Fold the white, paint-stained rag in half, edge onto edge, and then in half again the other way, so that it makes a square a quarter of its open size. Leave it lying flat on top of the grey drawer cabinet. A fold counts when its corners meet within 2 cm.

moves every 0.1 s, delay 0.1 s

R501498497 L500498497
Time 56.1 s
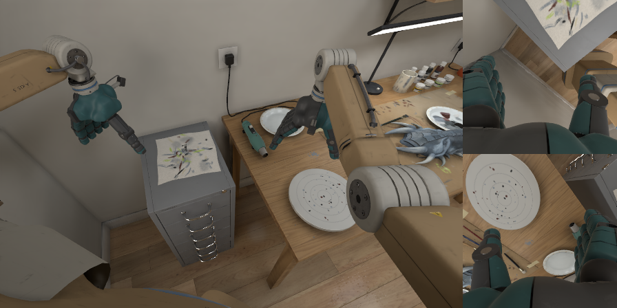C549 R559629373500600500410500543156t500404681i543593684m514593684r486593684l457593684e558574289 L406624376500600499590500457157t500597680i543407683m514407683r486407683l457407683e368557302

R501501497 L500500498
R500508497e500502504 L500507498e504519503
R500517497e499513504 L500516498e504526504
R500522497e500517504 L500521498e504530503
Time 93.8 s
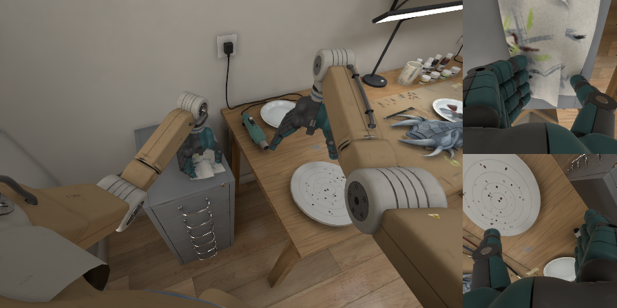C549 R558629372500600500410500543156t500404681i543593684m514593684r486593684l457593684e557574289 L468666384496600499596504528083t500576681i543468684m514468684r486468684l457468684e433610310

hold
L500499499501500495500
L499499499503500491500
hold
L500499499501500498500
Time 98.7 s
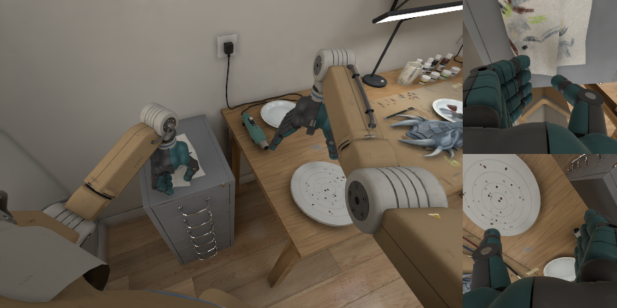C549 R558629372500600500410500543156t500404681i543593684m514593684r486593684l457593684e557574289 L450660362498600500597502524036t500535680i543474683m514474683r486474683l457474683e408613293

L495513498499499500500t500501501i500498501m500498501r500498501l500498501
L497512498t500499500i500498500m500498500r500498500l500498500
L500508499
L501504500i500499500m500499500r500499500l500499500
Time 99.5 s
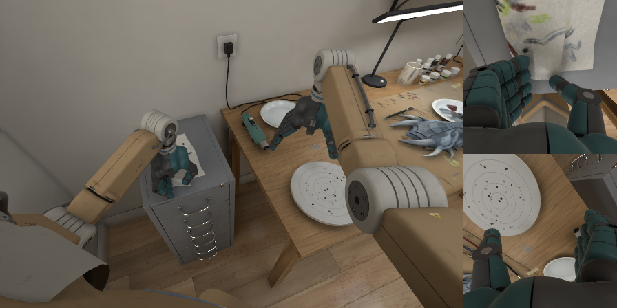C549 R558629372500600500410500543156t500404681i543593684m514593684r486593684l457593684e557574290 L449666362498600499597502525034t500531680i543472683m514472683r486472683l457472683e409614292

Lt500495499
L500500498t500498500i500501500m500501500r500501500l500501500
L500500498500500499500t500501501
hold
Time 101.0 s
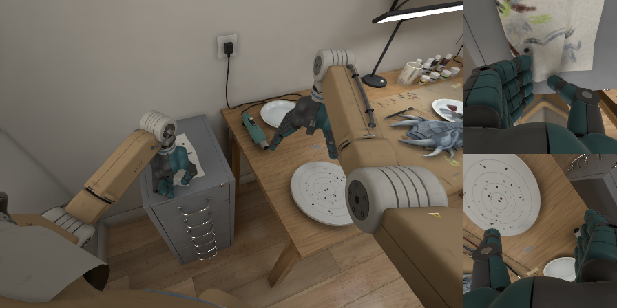C549 R558629372500600500410500543156t500404681i543593684m514593684r486593684l457593684e557574290 L449666362499600500597501525028t500528679i543475683m514475683r486475683l457475683e408613292

hold
Lt500497500i500502500m500502500r500502500l500502500
L498501498t500489497i500506499m500506499r500506499l500506499
L497501497t500481493i500509497m500509497r500509497l500509497
Lt500479492i500510497m500510497r500510497l500510497
L498500498t500484494i500508498m500508498r500508498l500508498
L498499498t500490496i500506499m500506499r500506499l500506499
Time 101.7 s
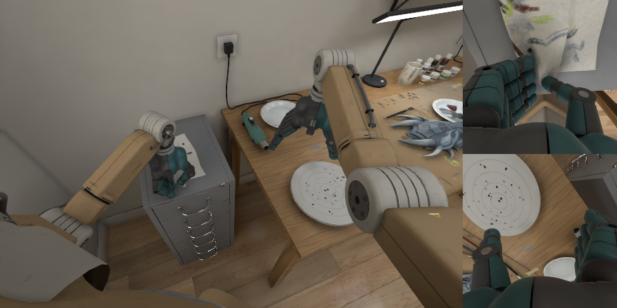C549 R558629372500600500410500543156t500404681i543593684m514593684r486593684l457593684e557574289 L448667362499600499597501525003t500512674i543484681m514484681r486484681l457484681e407613291

L498500497t500493498i500505499m500505499r500505499l500505499
L498500498t500494499i500505500m500505500r500505500l500505500
L498500498
L497500497t500493498
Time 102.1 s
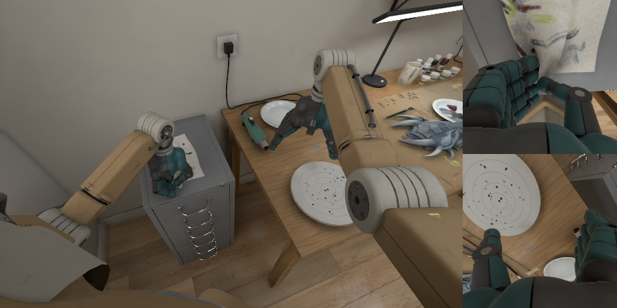C549 R558629372500600500410500543156t500404681i543593684m514593684r486593684l457593684e557574290 L447667362499600500597501525000t500508674i543488681m514488681r486488681l457488681e406613291

L497501497t500491497i500505499m500505499r500505499l500505499
L497501498i500506498m500506498r500506498l500506498
L497501498
L497501497t500490496
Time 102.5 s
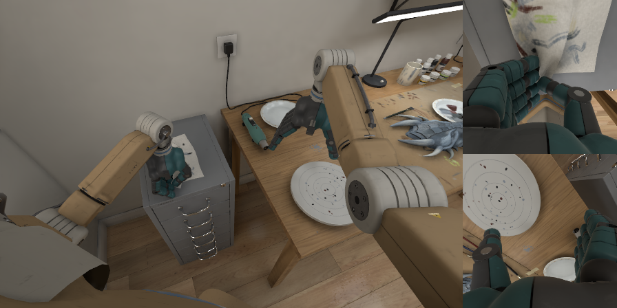C549 R558629372500600500410500543156t500404681i543593684m514593684r486593684l457593684e557574290 L446666362499600500597501525000t500508674i543489681m514489681r486489681l457489681e405612291

L497501497
hold
Lm500506498
Li500506498
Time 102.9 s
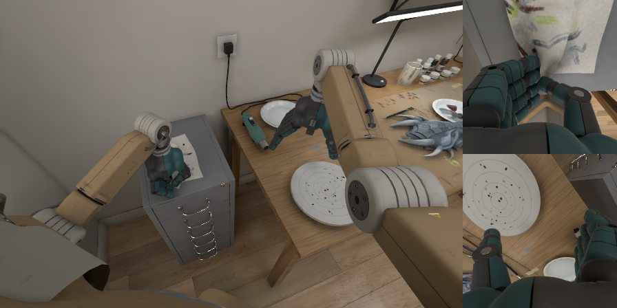C549 R558629372500600500410500543156t500404681i543593684m514593684r486593684l457593684e557574290 L445666361499600500597501525000t500508675i543489682m514489682r486489682l457489682e404612290

Lr500506498l500506498
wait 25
L498495499500499500500
L498488500500497500500
L499481502500496500500m500506498
L501477503500496500500t500489496
L502476505500496500500
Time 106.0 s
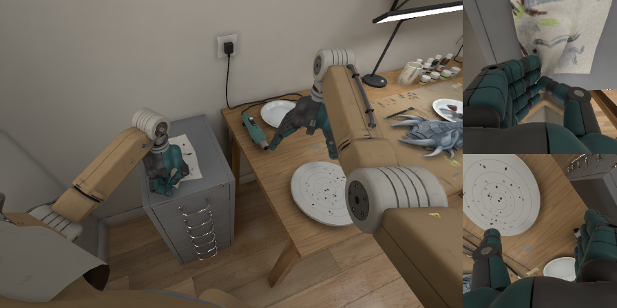C549 R558629372500600500410500543156t500404681i543593684m514593684r486593684l457593684e557574289 L445661362499600500596501529000t500508675i543489682m514489682r486489682l457489682e402609293

L502478505500496499500i500507498m500507498r500507498l500507498
L502481504500497499500
L501486502500498500500t500489495
L501491500t500488495i500508497m500508497r500508497l500508497
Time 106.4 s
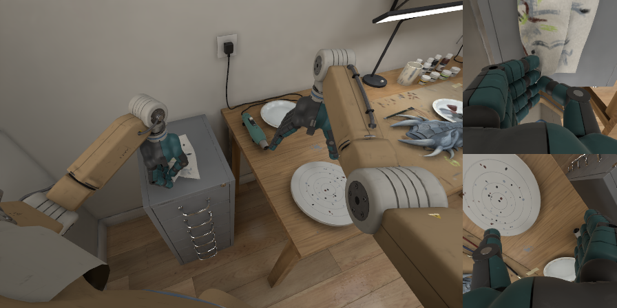C549 R558629372500600500410500543156t500404681i543593684m514593684r486593684l457593684e557574289 L445653364500600500594500534000t500508676i543489682m514489682r486489682l457489682e400606298

L501496499500499500500
hold
hold
Lm500508497
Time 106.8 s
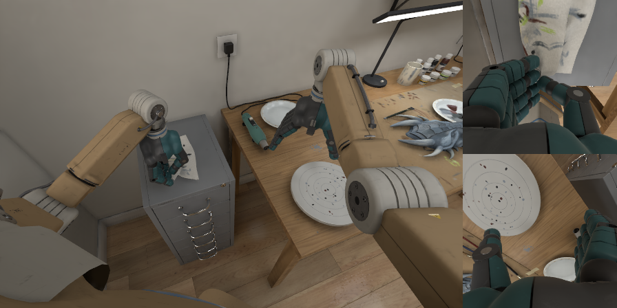C549 R558629372500600500410500543156t500404681i543593684m514593684r486593684l457593684e557574289 L446652365499600500594501535000t500508676i543489683m514489683r486489683l457489683e400606298

hold
L500498498
Li500508497
Lr500508497l500508497
Lt500487494
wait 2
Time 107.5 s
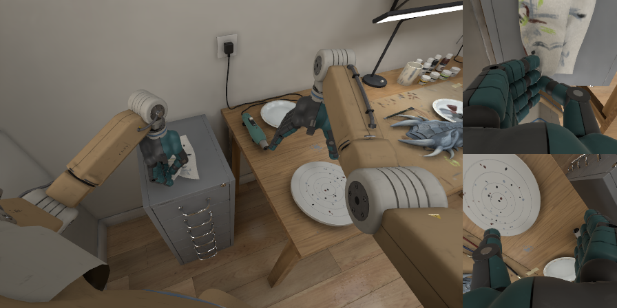C549 R558629372500600500410500543156t500404681i543593684m514593684r486593684l457593684e557574289 L445652364499600500594501535000t500508676i543489683m514489683r486489683l457489683e400606298

L505492500499500501500
L510486502499499502500
L516487505499499503500
L516494505499499502500
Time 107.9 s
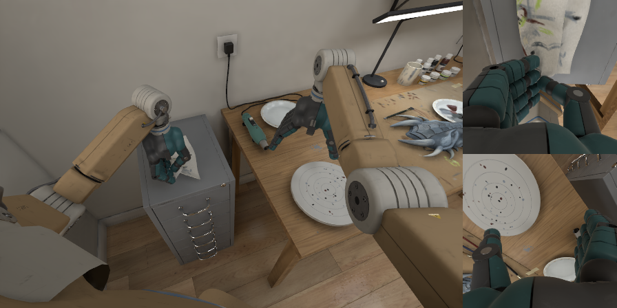C549 R558629372500600500410500543156t500404681i543593684m514593684r486593684l457593684e557574289 L449648366497600499593503536000t500508676i543489683m514489683r486489683l457489683e406607302

L510498502
R500498497
hold
hold
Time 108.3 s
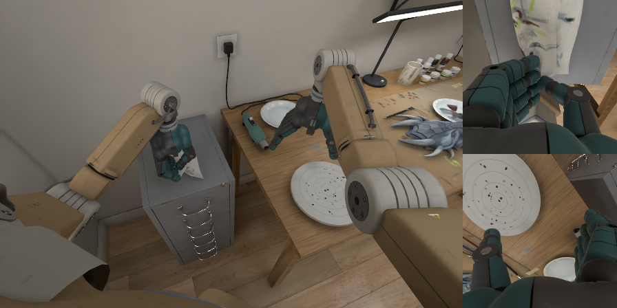C549 R558629372500600500410500543156t500404681i543593684m514593684r486593684l457593684e557574289 L452648367497600498593504537000t500508676i543489683m514489683r486489683l457489683e409608303

hold
hold
hold
hold
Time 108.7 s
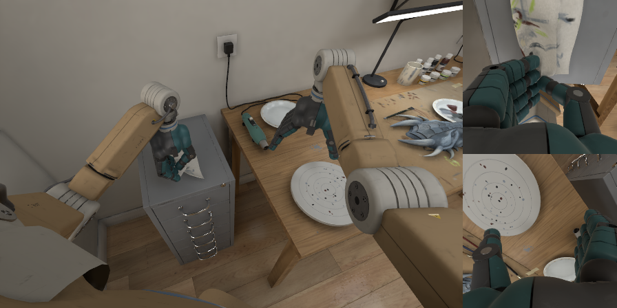C549 R558629372500600500410500543156t500404681i543593684m514593684r486593684l457593684e557574289 L452648367497600498593504537000t500508676i543489683m514489683r486489683l457489683e409608303

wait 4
L499501499501500499500t500489495i500507497m500507497r500507497l500507497
L498504498t500498500i500502499m500502499r500502499l500502499
L498506497502500498500t500508503i500496500m500496500r500496500l500496500
L499505498502500497500t500511505i500495501m500495501r500495501l500495501
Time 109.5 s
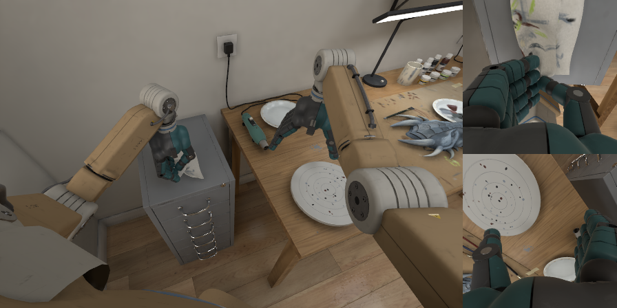C549 R558629372500600500410500543156t500404681i543593684m514593684r486593684l457593684e557574289 L451650366498600499593503537000t500508676i543488683m514488683r486488683l457488683e407608301

L499502498t500513505m500495501
Lt500508503
Lt500504501
Li500499500m500499500r500499500l500499500
